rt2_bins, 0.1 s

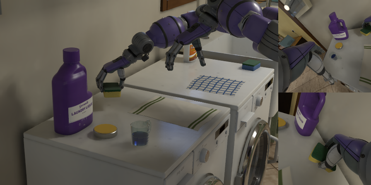R 675 -412 922, 14 -2 -99, 99 -6 14, 52, tips 15 12 125, 21 79 125, 4 78 125, -13 75 122. L 506 -55 1119, 0 0 -100, -100 0 0, 96, tips 15 12 123, 21 -106 124, 4 -106 125, -13 -107 122. Camera 1045 1272 1545, -26 -90 -35, -96 27 1

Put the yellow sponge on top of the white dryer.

0 115 116 128 128 128 128 158 128 128 128 128 128 128 128 128 128 128 128 128 128 128 128 128 128 128 0 128 128 128 128 128 128 128 128 128 128 128 128
